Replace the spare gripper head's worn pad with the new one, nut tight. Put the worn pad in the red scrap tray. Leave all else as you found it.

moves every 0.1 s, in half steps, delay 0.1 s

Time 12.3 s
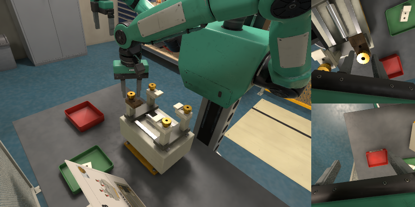C538 R445562466500600500570500429110e476538548 L485593382500600500401500485040e556499335

L500498500500592500500
L502498500500602500500
L504500500500604502500
L504500498500606502500
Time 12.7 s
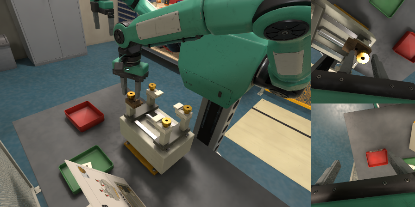C538 R445562466500600500570500429110e476538548 L484593382501600500413501548040e553506328

L504498498500606500500
L502498500500604500500
L502498502500604500500e491536481
L502498502500604500500
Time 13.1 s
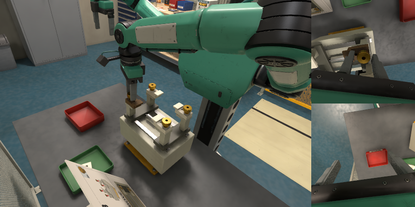C538 R446562466500600500570500429110e476538548 L484593382500600500473500596040e552515321

L504498500500606500500
L504498500502606500500
L504500500502604500500e493532486
L504500498500604500500
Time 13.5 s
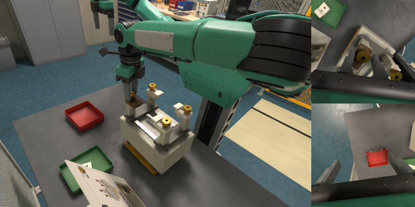C538 R445562466500600500570500429110e476538548 L484593382500600500549500587040e550523317

L504498500500606500500
L502498502500606500500
L502498500500604502500
L504498500500604500500
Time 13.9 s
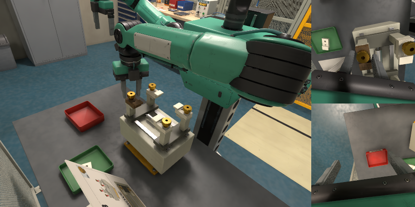C538 R445562466500600500570500429110e476538548 L484593382500600500596500527040e549530315

L504498498500606500500e494524496
L502500500500604500500
L502500500500606500500
L504500500500604500500
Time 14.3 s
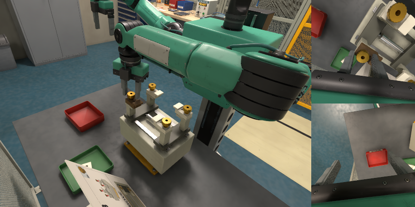C538 R446562466500600500570500429110e476538548 L484593382500600500587500451040e548536313

L504498500500604500500
L504498500500602500500
L502498500500592500500e496518498
L502500500500576500495
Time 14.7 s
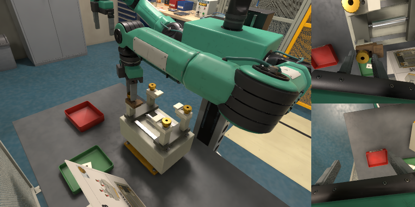C538 R445562466500600500570500429110e476538548 L485593382500600500528500404040e546541312

L502500500500558500500
L502498500500540500500
L502498500500522500500
L504498500
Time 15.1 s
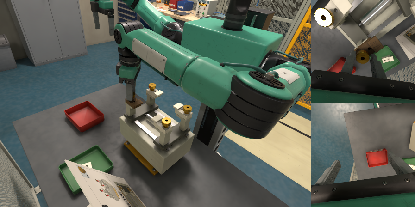C538 R445562466500600500570500429110e476538548 L484593382500600500483500401035e546544312

hold
L504498498500500502465
hold
L502498500500500500500
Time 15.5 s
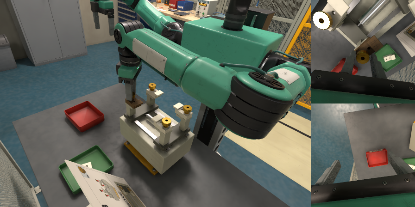C538 R445562466500600500570500429110e476538548 L484593382500600500480500402031e546544312

L502498498
hold
hold
L502498498500484500500
L502498498500468500500
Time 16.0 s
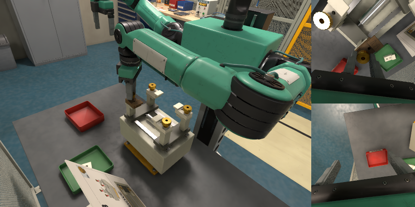C538 R446562466500600500570500429110e476538548 L485593382500600500480500402029e546544312

L502498498500450500500
L502498498500434500500e502482504
L502498498500418500500
L502496498500404500500
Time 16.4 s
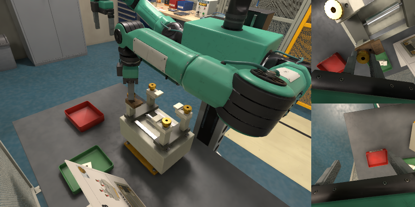C538 R446562466500600500570500429110e476538548 L485593382500600500514500401029e546542312

L502496498500396500500
L504496498500394500500
L504496498500394500500
L504496498500396500500e503468510
